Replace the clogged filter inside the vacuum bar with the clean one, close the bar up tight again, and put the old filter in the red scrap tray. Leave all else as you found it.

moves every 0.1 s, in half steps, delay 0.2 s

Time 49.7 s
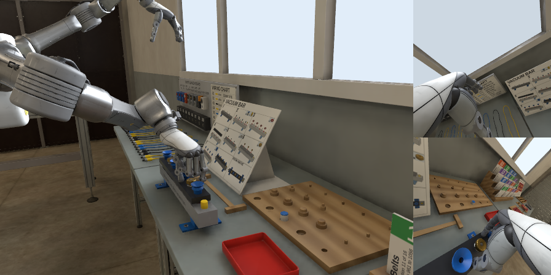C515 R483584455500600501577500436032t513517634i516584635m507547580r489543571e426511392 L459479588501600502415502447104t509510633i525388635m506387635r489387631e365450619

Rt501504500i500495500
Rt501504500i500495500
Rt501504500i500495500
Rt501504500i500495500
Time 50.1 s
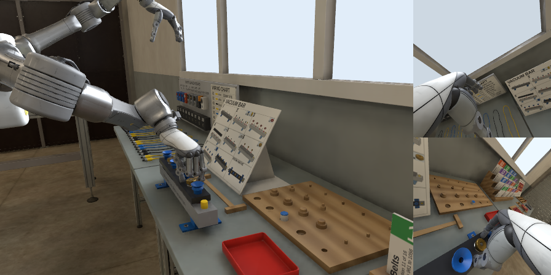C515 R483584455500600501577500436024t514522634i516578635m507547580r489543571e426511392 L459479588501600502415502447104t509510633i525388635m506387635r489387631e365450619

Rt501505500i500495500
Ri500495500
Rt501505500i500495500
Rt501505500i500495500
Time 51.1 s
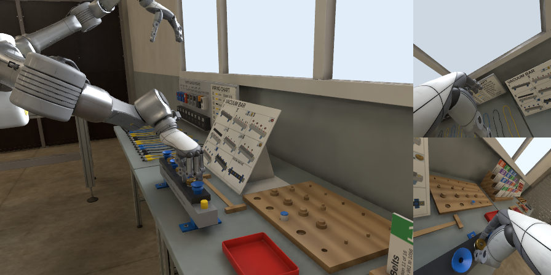C515 R483584455500600501577500436012t515531634i517570636m507547578r489543570e426511392 L459479588501600502415502447104t509510633i525388635m506387635r489387631e365450619

Rt501511498m500500497r500500497
Rt501511498i501488497m500500497r500500497
Rt501510498m500500497r500500497
Rt501510497m500500497r500501497
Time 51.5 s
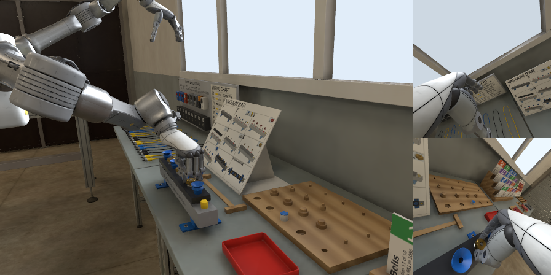C515 R483584455500600501577500436011t515531634i517570635m507547574r489543566e426511392 L459479588501600502415502447104t509510633i525388635m506387635r489387631e365450619

Rt500510497m500500497r500501497
Rt501510497m500500497
Rt501510498m500501497r500501498
Rt501510498
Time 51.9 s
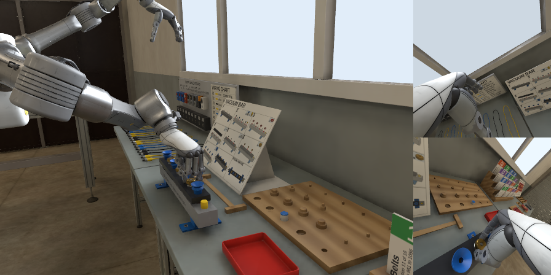C515 R483584455500600501577500436011t515531634i517570636m507547570r489544562e426511392 L459479588501600502415502447104t509510633i525388635m506387635r489387631e365450619

Rt501510498m500501498r500501499
Rt501510497r500502499
Rt501510497
hold
hold
R497496499
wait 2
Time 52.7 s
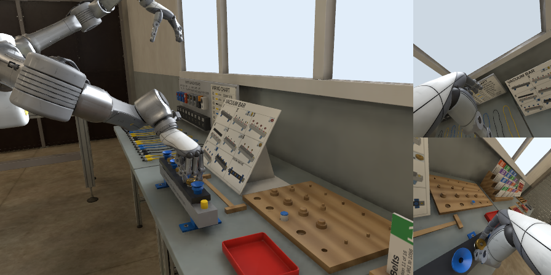C515 R483584455500600501577500436012t515531634i517570636m507548567r489547560e426511392 L459479588501600502415502447104t509510633i525388635m506387635r489387631e365450619

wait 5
R498496501500490500500
R498498501500468500500
R497496499500448500500t501511498
R497496499502440499500t501511498
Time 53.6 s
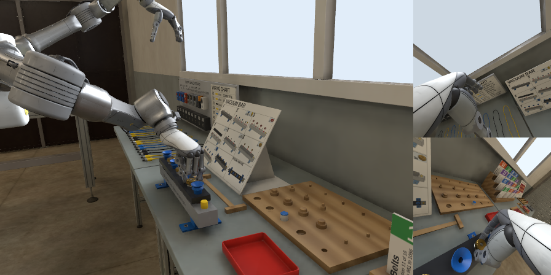C515 R484584455500600501583501443012t515531634i516569635m507548567r489547560e425508390 L459479588501600502415502447104t509510633i525388635m506387635r489387631e365450619

R497496499502442499500t501511498
R497496499502444499500t501511497
R498496501500444500500t501511497
R498496501500444500500t501511497
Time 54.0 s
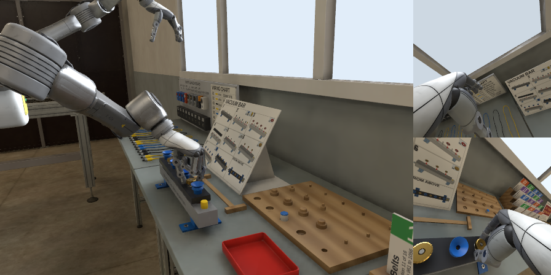C515 R483584455500600501598500481012t515531634i516569635m507548567r489547560e420497386 L459479588501600502415502447104t509510633i525388635m506387635r489387631e365450619

R498496501503446501500t501511497
R497496499503448501500t501511497
R497496499502450499500t501511497
R497496499502466499500t501511497
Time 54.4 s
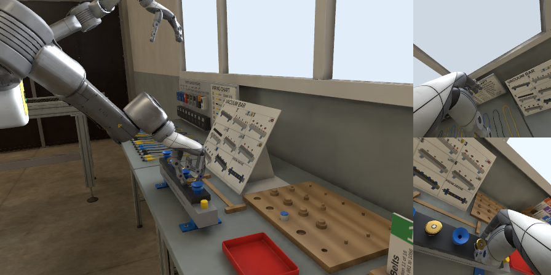C515 R483584455499600501598501519012t515531634i516569635m507548567r489547560e417488384 L459479588501600502415502447104t509510633i525388635m506387635r489387631e365450619

Rt501511497
Rt501511497
R498496501500500500500t501511497
Rt501511497
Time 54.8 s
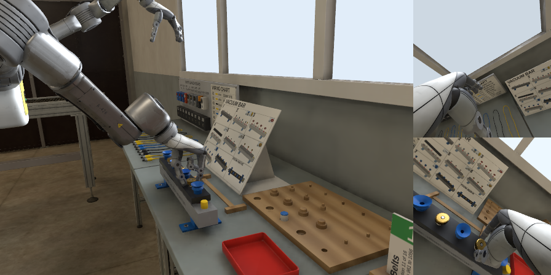C515 R483584455499600501594501534012t515531634i516569635m507548567r489547560e416485384 L459479588501600502415502447104t509510633i525388635m506387635r489387631e365450619

Rt501512497
Rt501512497
Rt501512497
R496496501t501512497
Rt501512497
Rt501512497
R496494501t501512497
Rt501512497
R496496501t501512497
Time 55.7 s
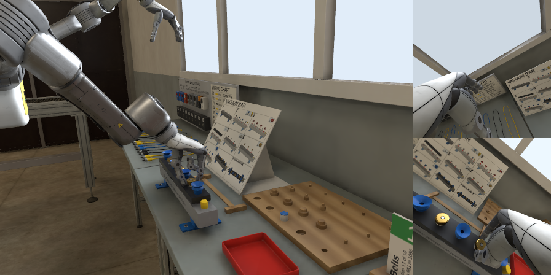C515 R483584455499600501594501534012t515531634i516569635m507548567r489547560e416485384 L459479588501600502415502447104t509510633i525388635m506387635r489387631e365450619

Rt501512497
Rt501512497
R497496499t501511497
Rt501511497
Rt501512497
Rt501512497
Rt501512497
Rt501512497
Rt501512497
Rt501511497
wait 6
Rt500508498i501492498
Rt500502500i500498500
Rt500499500i500501500
hold
R497498499t500499500i500501500
Ri500501500
Rt499497500i500503500
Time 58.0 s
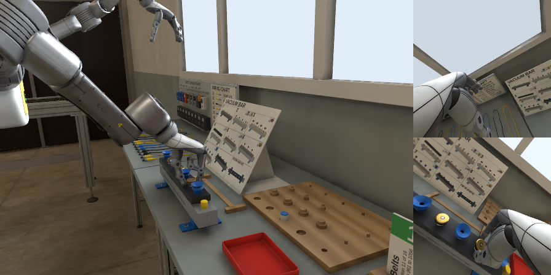C515 R483584455499600501594501534015t515528634i516571636m507548567r489547560e416484384 L459479588501600502415502447104t509510633i525388635m506387635r489387631e365450619

Rt499494500i500507500m500500502r500498504
Rt499491500i500510500m500498507r500499505
Rt498490500i500511500m500499509r500499506
Rt499494500m500499508r500499506
Rm500500506r500499505
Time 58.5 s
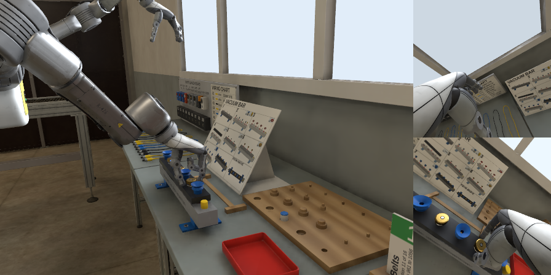C515 R483584455499600501594501534026t514521634i516580636m507547572r489545564e416485384 L459479588501600502415502447104t509510633i525388635m506387635r489387631e365450619

Rr500498504
hold
hold
hold
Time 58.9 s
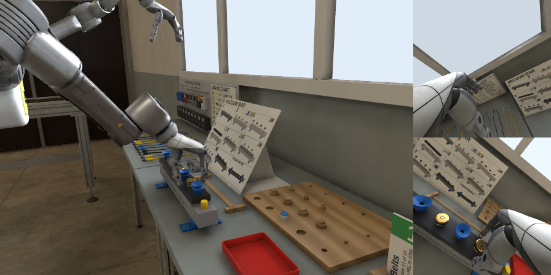C515 R483584455499600501594501534033t513517634i516585636m507547580r489543571e416485384 L459479588501600502415502447104t509510633i525388635m506387635r489387631e365450619

hold
Rm500500501
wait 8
R496498501500504500500
R496498501500524500500
R496498501500542500500
R496498501500552500500
R496498501499552498500
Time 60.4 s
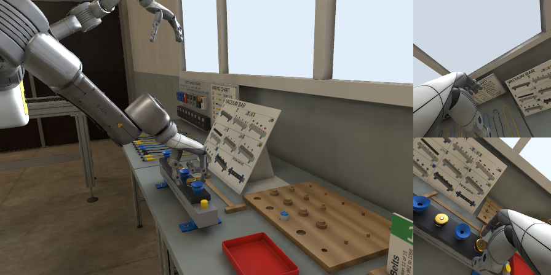C515 R483584455499600501597501524033t513517634i516585636m507547580r489543571e417487384 L459479588501600502415502447104t509510633i525388635m506387635r489387631e365450619

R497496502499552498500
R497496499499554498500
R497498502498554501500
R497498502498556501500
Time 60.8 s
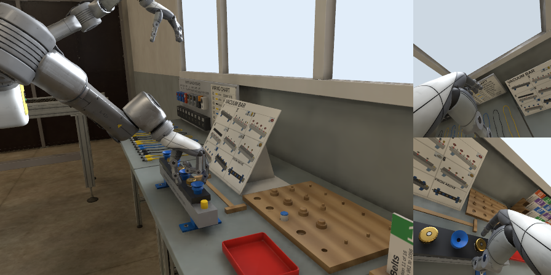C515 R483584455500600502599501487033t513517634i516585636m507547580r489543571e419497385 L459479588501600502415502447104t509510633i525388635m506387635r489387631e365450619

R497498502498558501500
R497498502497558499500
R497498502497548499500
R498498501497528499500
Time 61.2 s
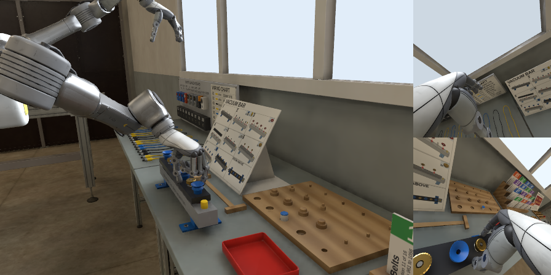C515 R483584455500600503586502449033t513517634i516585636m507547580r489543571e424509389 L459479588501600502415502447104t509510633i525388635m506387635r489387631e365450619

hold
hold
hold
hold
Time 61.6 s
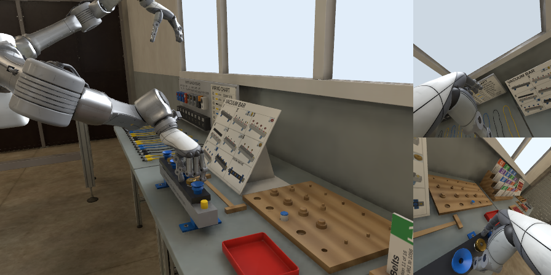C515 R483584455500600501576501435033t513517634i516585636m507547580r489543571e425513392 L459479588501600502415502447104t509510633i525388635m506387635r489387631e365450619

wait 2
Rt501503500i500496500
Rt501505500i500494500
hold
Rt501504500i500494500
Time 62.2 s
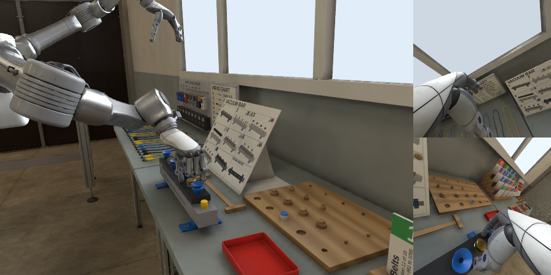C515 R483584455500600501576501435030t513518634i516583636m507547580r489543571e426513392 L459479588501600502415502447104t509510633i525388635m506387635r489387631e365450619

Rt501504500i500494500
Rt501504500i500494500
Rt501504500i500493500
Rt501505500i500494500
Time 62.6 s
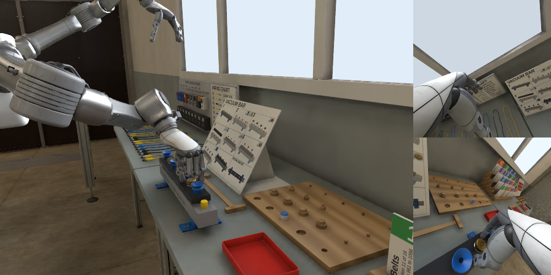C515 R483584455500600501576501435021t514524634i516576636m507547580r489543571e426513392 L459479588501600502415502447104t509510633i525388635m506387635r489387631e365450619

Rt501505500i500493500
Rt501505500i500498499
Rt501505500
Rt500501500i500495499
